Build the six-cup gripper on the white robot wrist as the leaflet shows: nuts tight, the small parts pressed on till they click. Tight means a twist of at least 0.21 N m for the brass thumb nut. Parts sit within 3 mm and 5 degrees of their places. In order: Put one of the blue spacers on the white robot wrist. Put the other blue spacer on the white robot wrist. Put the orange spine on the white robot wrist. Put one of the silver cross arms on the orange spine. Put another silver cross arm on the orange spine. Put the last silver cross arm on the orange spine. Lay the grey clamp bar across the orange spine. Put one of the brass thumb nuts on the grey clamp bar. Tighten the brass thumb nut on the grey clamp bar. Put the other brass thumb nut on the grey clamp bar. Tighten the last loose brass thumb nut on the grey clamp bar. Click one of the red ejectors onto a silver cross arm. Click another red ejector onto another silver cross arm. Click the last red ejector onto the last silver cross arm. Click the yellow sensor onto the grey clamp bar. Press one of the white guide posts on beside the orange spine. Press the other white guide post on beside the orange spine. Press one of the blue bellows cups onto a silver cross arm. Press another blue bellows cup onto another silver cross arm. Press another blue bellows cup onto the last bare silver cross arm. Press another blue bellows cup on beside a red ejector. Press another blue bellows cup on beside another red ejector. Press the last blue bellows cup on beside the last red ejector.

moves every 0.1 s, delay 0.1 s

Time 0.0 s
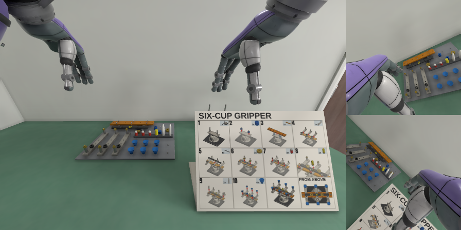C524 R534515315500600500473500596096t515488623i521606624m504606625r487607622e603485252 L438512330500600500527500404096t515512623i521394624m504394625r487393622e412518267 E484523

hold
E490502
E465508
E431516
E402523
E387526
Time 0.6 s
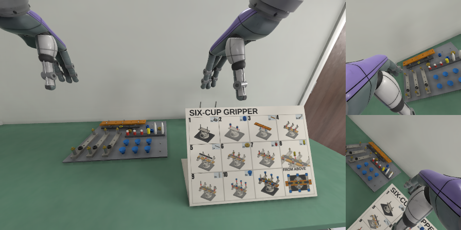C525 R524514318500600500463500593096t515488623i521606624m504606625r487607622e599484263 L427511323500600500537500407096t515512623i521394624m504394625r487393622e408517257 E478525

E392524
E419518
hold
hold
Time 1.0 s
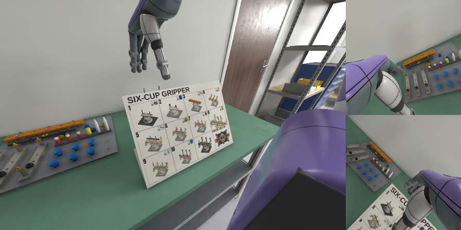C531 R483512320500600500427500568096t515488623i521606624m504606625r487607622e574482302 L393509282500600500573500432096t515512623i521394624m504394625r487393622e404515215 E453531

hold
hold
hold
hold
hold
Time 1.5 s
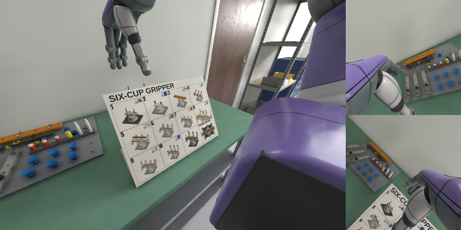C532 R476511318500600500422500562096t515488623i521606624m504606625r487607622e569482307 L389508274500600500578500438096t515512623i521394624m504394625r487393622e405515208 E449531

R500498500 L500498500
R501493500e501494498 L501493500e501494500
R501486499e502486497 L501486499e502487500
R501479499e502479496 L501478499e503480500
R500475499e500476496 L500474499e505477502
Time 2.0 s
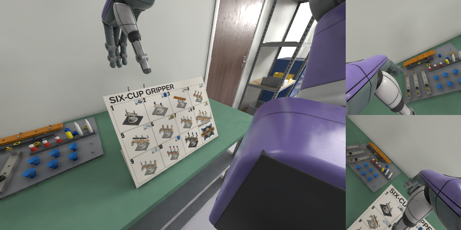C532 R476510318500600500422500562096t515488623i521606624m504606625r487607622e569481307 L389507275500600500578500438096t515512623i521394624m504394625r487393622e405514209 E449532

R500473500e500476495 L500472500e505475502
R500476500500500501500e501478496 L500476500500500501500e504478502
R500478500e501478497 L501478500e504480501
R500479500e501478497 L501478500e503480501
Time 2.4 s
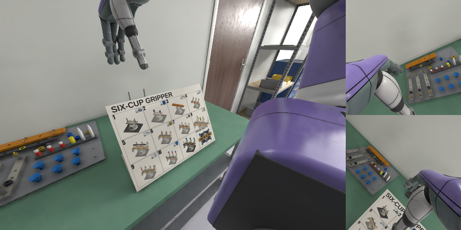C532 R475508319500600500422500562096t515488623i521606624m504606625r487607622e567480306 L387505276500600500578500438096t515512623i521394624m504394625r487393622e406513211 E449531

R500479500e500478497 L500479500e503480501
R500480500e500479498 L499480500e503481501
R500479500e500477498 L500479500e504481501
R500479500e500476497 L500479500e504480501
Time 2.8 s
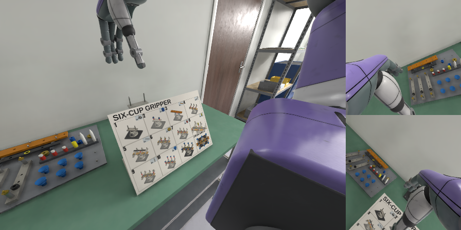C532 R473508321499600500422499562096t515488623i521606624m504606625r487607622e566480306 L386505277499600500578501438096t515512623i521394624m504394625r487393622e406513212 E449531

R500479500e500476497 L500480501e504481502
R500483501e500477499 L499484501e504484502
R499488501500500499500e500479500 L499489501500500499500e502488500
R498497501 L498497501
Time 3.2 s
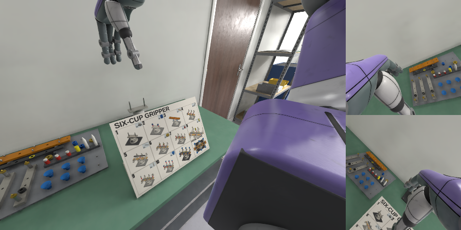C532 R471509322499600500422499562096t515488623i521606624m504606625r487607622e564480307 L384506279499600500578501438096t515512623i521394624m504394625r487393622e406515215 E449531

hold
hold
R501497500
hold
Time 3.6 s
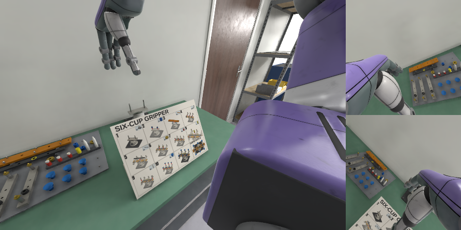C532 R470512323500600500422500562096t515488623i521606624m504606625r487607622e563480308 L383509280500600500578500438096t515512623i521394624m504394625r487393622e405517215 E449531

hold
B501500497
B501500490
B503500481
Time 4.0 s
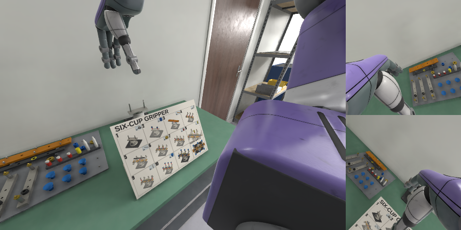C532 R470512323500600500422500562096t515488623i521606624m504606625r487607622e563480308 L383509279500600500578500438096t515512623i521394624m504394625r487393622e405517216 E449531

B504500473
B505500466
B506499459
B507499451
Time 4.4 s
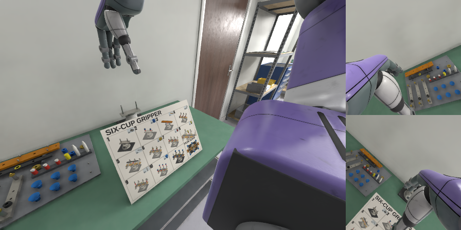C532 R470512323500600500422500562096t515488623i521606624m504606625r487607622e563480308 L383509279500600500578500438096t515512623i521394624m504394625r487393622e405517215 E449531

B508499445
B509500438
L500500500 B510500434
B511499428
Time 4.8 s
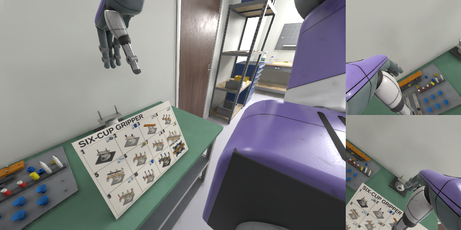C532 R470512323500600500422500562096t515488623i521606624m504606625r487607622e563480308 L383509279500600500578500438096t515512623i521394624m504394625r487393622e405517215 E449531

B511499424
B512499419
B512499417
B513498415
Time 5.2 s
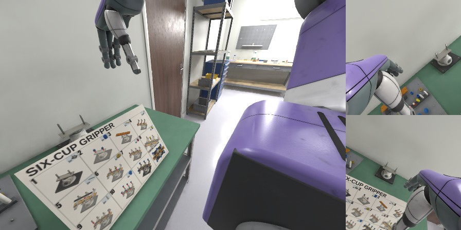C532 R470512323500600500422500562096t515488623i521606624m504606625r487607622e563480308 L383509280500600500578500438096t515512623i521394624m504394625r487393622e405517215 E449531

B513498414
B513499414
B512499413
B512499413
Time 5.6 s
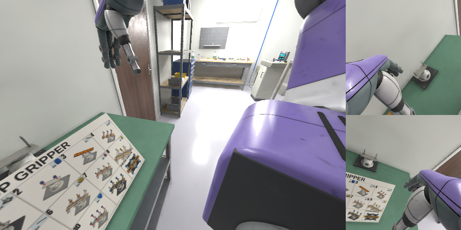C532 R470512323500600500422500562096t515488623i521606624m504606625r487607622e563480308 L383509280500600500578500438096t515512623i521394624m504394625r487393622e405516215 E449531

B512498416
B512499419
B512499422
B511499426
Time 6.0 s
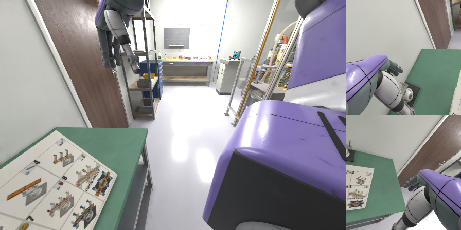C532 R470512323500600500422500562096t515488623i521606624m504606625r487607622e563480308 L383509279500600500578500438096t515512623i521394624m504394625r487393622e405516215 E449531

B511499429
B510499435
B509499441
B507499448
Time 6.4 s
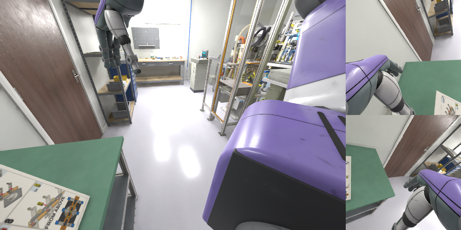C532 R470512323500600500422500562096t515488623i521606624m504606625r487607622e563480308 L383509280500600500578500438096t515512623i521394624m504394625r487393622e405516215 E448531

B506500453
B505500462
B505500469
B504500477
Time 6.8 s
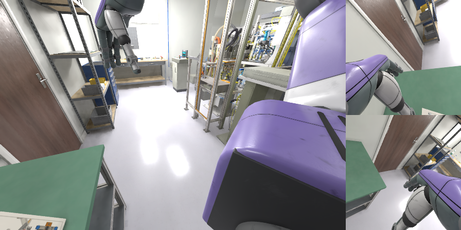C532 R470512323500600500422500562096t515488623i521606624m504606625r487607622e563480308 L383509280500600500578500438096t515512623i521394624m504394625r487393622e405517215 E448531

B503500485
B501500492
hold
hold
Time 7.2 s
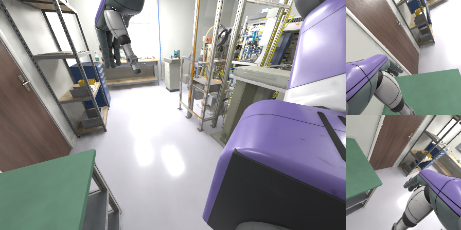C532 R470512323500600500422500562096t515488623i521606624m504606625r487607622e563480308 L383509279500600500578500438096t515512623i521394624m504394625r487393622e405517215 E449531

hold
hold
hold
E508500
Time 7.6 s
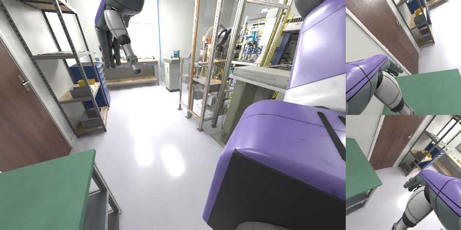C532 R470512323500600500422500562096t515488623i521606624m504606625r487607622e563480308 L383509280500600500578500438096t515512623i521394624m504394625r487393622e405517215 E449531

E527500
E554500
E584500
E611500
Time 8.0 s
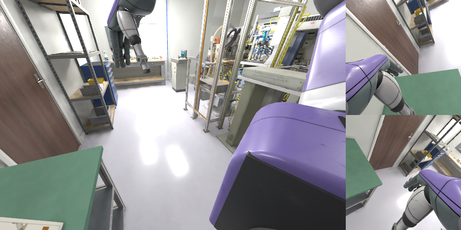C532 R478512326500600500428500569096t515488623i521606624m504606625r487607622e570480302 L388509290500600500572500431096t515512623i521394624m504394625r487393622e404517224 E454531

E635500
E654500
E668500
E675500
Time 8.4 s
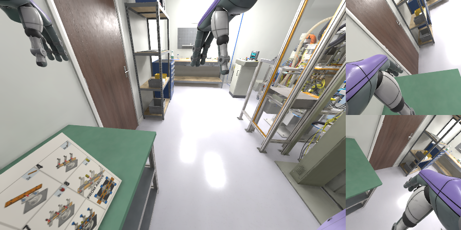C532 R530512324500600500471500596096t515488623i521606624m504606625r487607622e598480258 L434509338500600500529500404096t515512623i521394624m504394625r487393622e416517272 E483531

E676500
E670500
E658500
E642500
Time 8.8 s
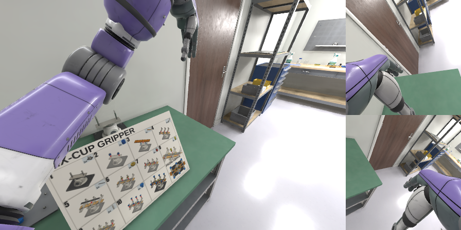C532 R587512279500600500543500590096t515488623i521606624m504606625r487607622e593480185 L525509354500600500457500410096t515512623i521394624m504394625r487393622e468517318 E525532

E618500
E590500
E559500
hold
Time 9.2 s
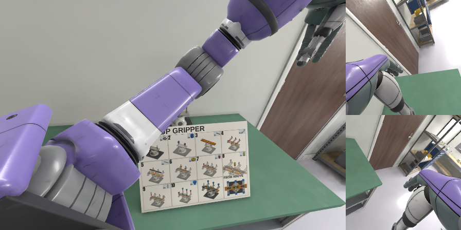C532 R602512226500600500584500555096t515488623i521606624m504606625r487607622e558480143 L587509323500600500416500445096t515512623i521394624m504394625r487393622e520517322 E557532

hold
hold
hold
hold
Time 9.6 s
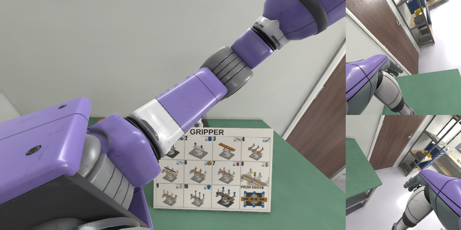C532 R601512215500600500589500545096t515488623i521606624m504606625r487607622e548480137 L597509313500600500411500455096t515512623i521394624m504394625r487393622e530517319 E563532

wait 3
Li501500500r500508501
Li502500500m501500500r500538496
Li502500500m502500500r502562471
Lr502552451
Lr503524452
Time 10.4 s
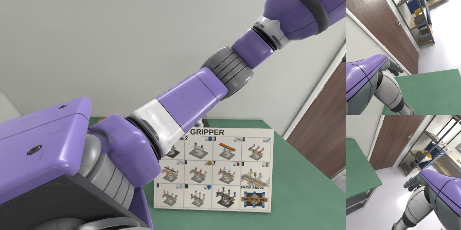C532 R601512215500600500589500545096t515488623i521606624m504606625r487607622e548480137 L597509313500600500411500455096t515512623i523395624m505394625r488448604e530517319 E563532

hold
Lr500500492
Lr500500498
L495503503t500495501i500509501m500506500r500500499
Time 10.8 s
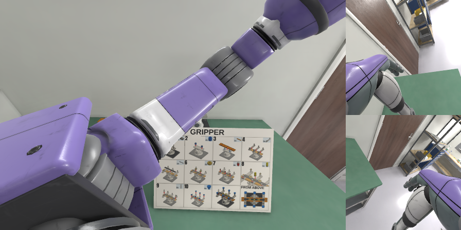C532 R601512215500600500589500545096t515488623i521606624m504606625r487607622e548480137 L597509313500600500411500455096t515512623i523394624m506394625r490460567e530517319 E563532

L487508508t500489501i500514501m500511500e487507515
L476515514t500489501i501513500m500512500e477512525
L468521520t500487500i501511500m500512500e464514534
L462526524t500488500i500512500m500512500e454513537
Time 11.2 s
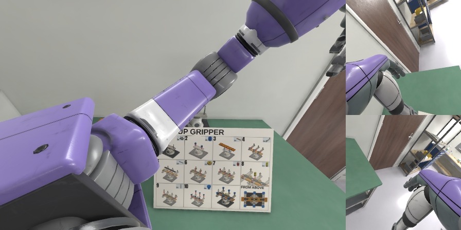C532 R601511215500600500589500545096t515488623i521606624m504606625r487607622e548480137 L591513317500600500411501455078t515501624i524410625m506406625r490460566e525519325 E563532

L458528525500501500500t500488500i500513500m500512500e443510537
L458528524t500488500i500512500m500512500e440508531
L456530525t500489500i500511500m500512500e436508526
L458529525t500490500i500505500m500511500e439512519
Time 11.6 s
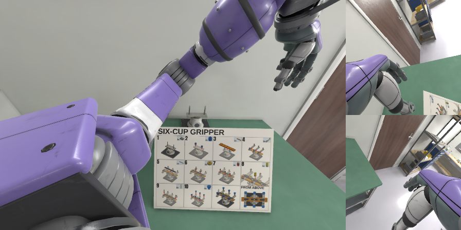C532 R601512215500600500589500545096t515488623i521606624m504606625r487607622e548480137 L574525327501600501410501455047t515486624i524425625m506421625r490460566e503524340 E563532

L459528524t500492500i500504500m500505500e443515513
L459529523t500497500m500503500
L458527522t500501500i500501500
L457527522499501500500t500497499i500503499m500504499r500500499
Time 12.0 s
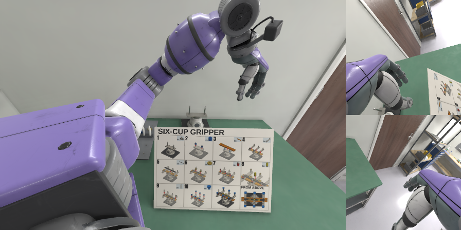C532 R601512215500600500589500545096t515488623i521606624m504606625r487607622e548480137 L557537337501600501410501456033t515477624i524431625m506429625r490460566e478530346 E563532

L457527522t500498500i499500500m500501500r500500499
L456527523t500496500i500501500m500501500
L456526524t500493499i500503500m500503499r500500498
L456526525t500501500i500499500m500499500r500500501
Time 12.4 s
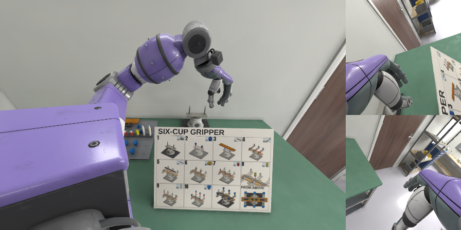C532 R601512215500600500589500545096t515488623i521606624m504606625r487607622e548480137 L538548346501600500410501456028t515475624i524432625m506431625r490460565e452534343 E563532

L457526524t500502500r500500501
L457527524500501500500
L459527524
L458528525e468495473
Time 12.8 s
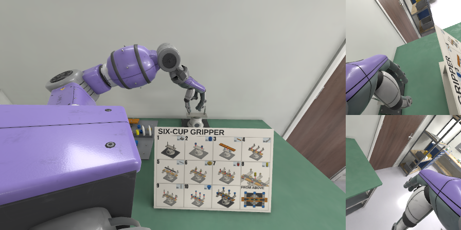C532 R601512215500600500589500545096t515488623i521606624m504606625r487607622e548480137 L521559356501600500410501457030t515475624i523430625m506431625r490460566e429530332 E563532

L459528524e474499476
L457529525e477500477
L456529524e480502479
L457529524501500500500
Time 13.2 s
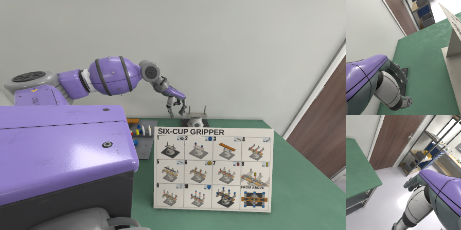C532 R601511215500600500589500545096t515488623i521606624m504606625r487607622e548480137 L503571366501600500410501457030t515475624i523430625m506430625r490460566e417528321 E563532

L459528524
L458529524500501500500
L456528524
L456527523
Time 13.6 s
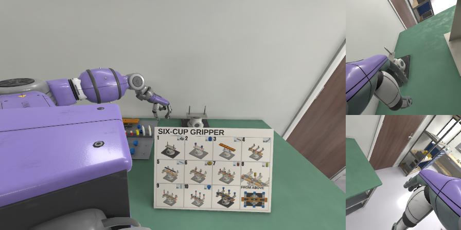C532 R601512215500600500589500545096t515488623i521606624m504606625r487607622e548480137 L485583376502600500409502458030t515475624i523430625m506430625r490460566e412530315 E563532

L456527523
L457527523
L457528524
L460527524501501500500
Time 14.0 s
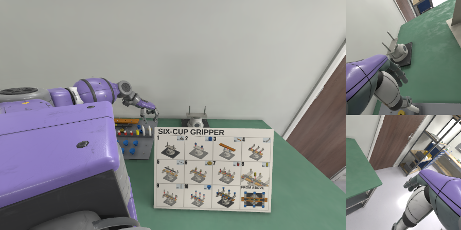C532 R601512215500600500589500545096t515488623i521606624m504606625r487607622e548480137 L467594386502600500409502458030t515475624i523430625m506430625r490460566e410535313 E563532

L462526523
L466522520
L471518517
Re500500501 L477514514e509514509
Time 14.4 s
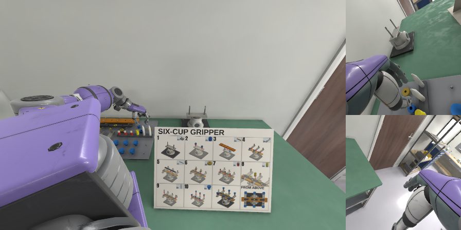C532 R601512215500600500589500545096t515488623i521606624m504606625r487607622e548480137 L452604395503600501409503459030t515475624i523430625m506430625r490460566e413542317 E563532

L483511510e508514508
L488508506
L495503503
hold
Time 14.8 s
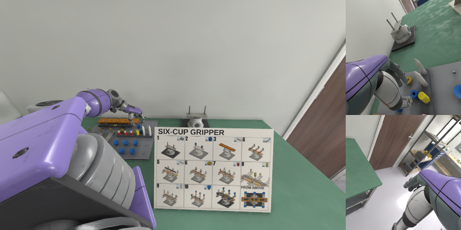C532 R601512215500600500589500545096t515488623i521606624m504606625r487607622e548480137 L445609399503600501409503459030t515475624i523430625m506430625r490460566e417547320 E563532

hold
L500500500
L503504501
L508510502
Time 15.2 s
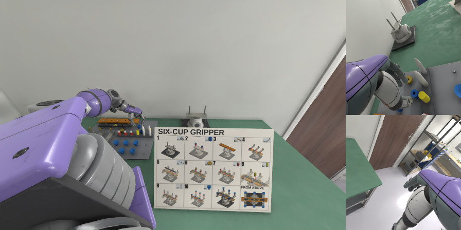C532 R601512215500600500589500545096t515488623i521606624m504606625r487607622e548480137 L445609399502600501409502459030t515475624i523430625m506430625r490460566e417547320 E563532

L511516502
L508521501
L505522501
L502522501
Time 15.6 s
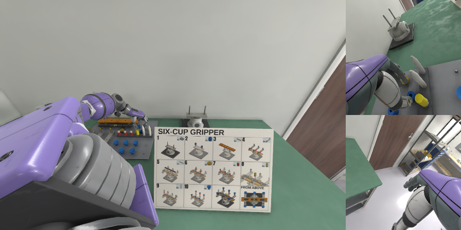C532 R601512215500600500589500545096t515488623i521606624m504606625r487607622e548480137 L449616399502600501409502459030t515475624i523430625m506430625r490460566e419549322 E563532

L501518500
L500515500
L500510500
hold
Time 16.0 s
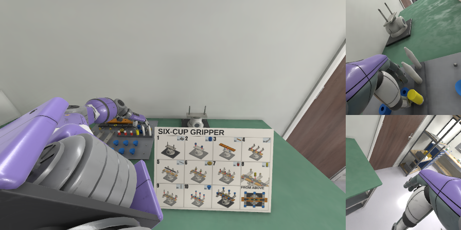C532 R601512215500600500589500545096t515488623i521606624m504606625r487607622e548480137 L450623400502600501409502459030t515475624i523430625m506430625r490460566e421552323 E563532

hold
hold
L499500499t500496500i500504500m500505500
L498500499
L498500500t500496500i500504500m500505500
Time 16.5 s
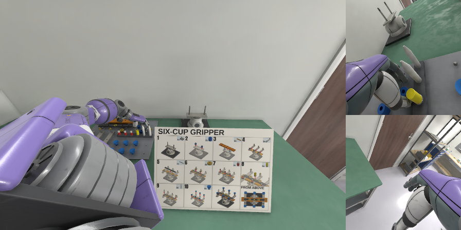C532 R601512215500600500589500545096t515488623i521606624m504606625r487607622e548480137 L449624399502600501409502459028t515474624i523431625m506432625r490460566e421552323 E563532

Lt500497500i500504500m500505500
Lt500497500i500504500m500505500
Lt500497500i500505500m500505500
Lt500502500i500505500m501500500
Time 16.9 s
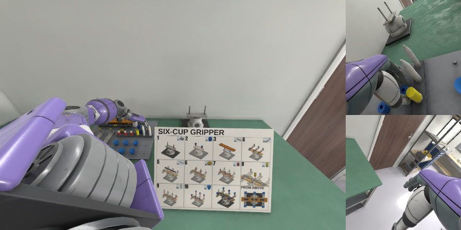C532 R601512215500600500589500545096t515488623i521606624m504606625r487607622e548480137 L449624399502600501409502459018t515470624i523437625m506438625r490460566e421553323 E563532

Li500505500
Li500505500
Li500505500
Li500506500
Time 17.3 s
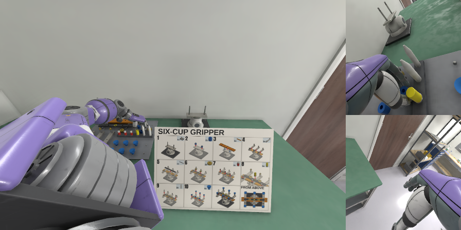C532 R601512215500600500589500545096t515488623i521606624m504606625r487607622e548480137 L449624399502600501409502459017t515472624i524443626m507438626r490460566e421553323 E563532

Lt500495499i500502499m499503499
L500495500t501489498i499503498m499505498r500500498
L500489500t501489498r500500497
L499484499t501490498i499504498m500504498r500500497
